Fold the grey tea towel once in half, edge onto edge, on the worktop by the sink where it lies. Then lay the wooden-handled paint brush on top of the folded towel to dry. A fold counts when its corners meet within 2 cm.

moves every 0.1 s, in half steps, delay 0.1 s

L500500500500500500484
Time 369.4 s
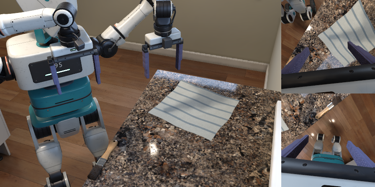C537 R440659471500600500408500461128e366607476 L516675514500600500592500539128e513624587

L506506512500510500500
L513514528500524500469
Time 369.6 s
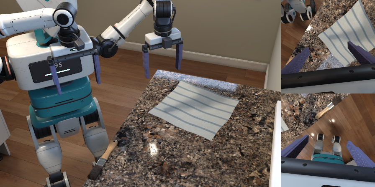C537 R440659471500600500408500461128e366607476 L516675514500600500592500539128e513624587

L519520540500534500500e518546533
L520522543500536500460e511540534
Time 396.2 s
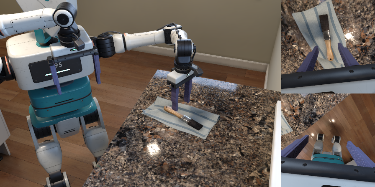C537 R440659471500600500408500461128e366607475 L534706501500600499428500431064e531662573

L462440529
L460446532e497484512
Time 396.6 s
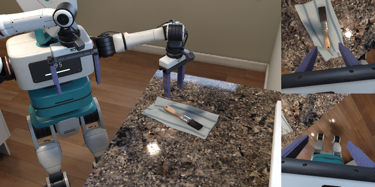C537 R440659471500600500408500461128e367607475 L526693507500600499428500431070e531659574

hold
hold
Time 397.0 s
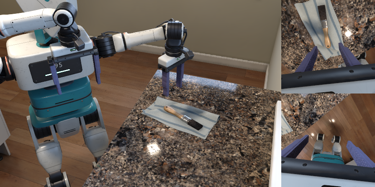C537 R440659471500600500408500461128e367607475 L526693507500600500428500431070e530659575

L500500500
hold
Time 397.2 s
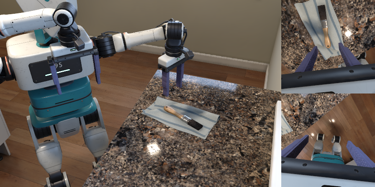C537 R440659471500600500408500461128e367607475 L526693507500600500428500431070e530658575

hold
hold
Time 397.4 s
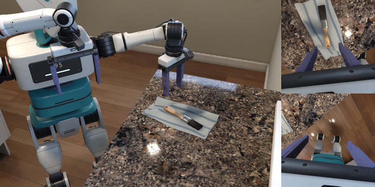C537 R440659471500600500408500461128e367607475 L526693507500600500428500431070e530658575

hold
hold
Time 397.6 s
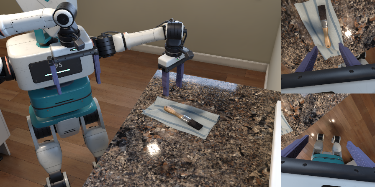C537 R440659471500600500408500461128e367607475 L526693507500600500428500431070e530658575

done
